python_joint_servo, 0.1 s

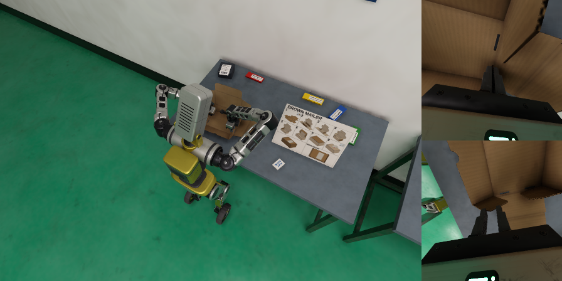R joints 114 19 -123 112 -76 60 -14, 369 -60 106, 0 -1 -100, 100 10 0, 21. L joints 85 45 -107 111 -116 69 -102, 443 174 33, 25 2 -97, -7 100 0, 3. Torso joints 445. Base. Camera -351 -491 1459, 37 33 -87, 54 -84 -9
right.servo_j([1.990, 0.336, -2.153, 1.951, -1.318, 1.049, -0.241])
right.gripper.move(0.021)
left.servo_j([1.490, 0.778, -1.869, 1.943, -2.025, 1.202, -1.783])
left.gripper.move(0.003)
torso.move(0.445)
base.move(0.000, 0.000, 0.000)

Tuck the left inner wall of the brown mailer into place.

right.servo_j([1.969, 0.329, -2.161, 1.926, -1.329, 1.040, -0.251])
left.servo_j([1.470, 0.758, -1.874, 1.896, -1.987, 1.193, -1.815])
left.gripper.move(0.000)
